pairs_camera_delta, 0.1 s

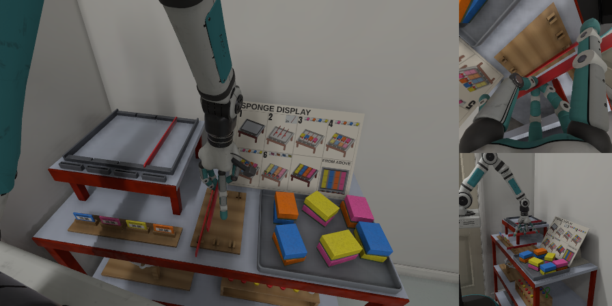R -31 87 616, -6 78 62, -99 -14 8, 0, tips 0 -6 144, 100 -32 140, 6 7 147, -5 7 147, -100 -32 140. Base. Camera 596, 5 -78 -62

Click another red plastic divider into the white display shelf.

position x=-10 y=-38 z=-22 rotation rx=+0.0 ry=-0.6 rz=+0.7 grip=+27 thumb thumb_x=+0 thumb_y=+27 thumb_z=-22 index index_x=+0 index_y=+0 index_z=+0 middle middle_x=-18 middle_y=-24 middle_z=-24 ring ring_x=+18 ring_y=-25 ring_z=-24 little little_x=+0 little_y=+0 little_z=+0 | base forward=+0 left=+0 turn_left=+0.0
